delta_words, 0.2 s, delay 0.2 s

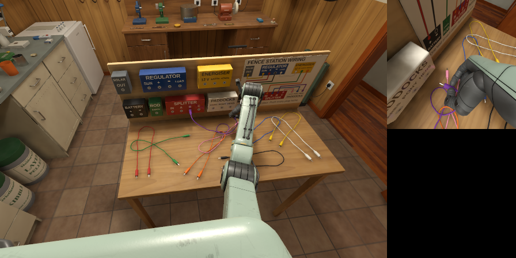R 218 648 661, -49 84 21, 86 43 27, 0, tips 23 41 128, 25 67 131, 8 53 81, -13 50 71. Base. Head 83 48. Camera 742, 0 74 67, 100 0 0

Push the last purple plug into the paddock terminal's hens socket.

R left 7 up 1 away 7 tipnear 1 cw 11 tipleft 4t500502500i500498499m500500501r500500501 B500500500
